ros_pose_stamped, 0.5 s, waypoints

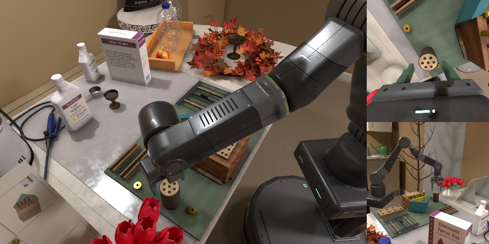R 641 63 132, 0 0 -100, -88 -48 0, 73. Camera 610 354 671, -3 -69 -73, -100 7 -2
pose: {position: {x: 0.6408, y: 0.0628, z: 0.1324}, orientation: {x: 0.859, y: -0.512, z: 0.000, w: 0.001}}
gripper: {position: 0.0727}

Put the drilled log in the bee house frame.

pose: {position: {x: 0.6399, y: 0.0598, z: 0.1108}, orientation: {x: 0.857, y: -0.516, z: 0.000, w: 0.001}}
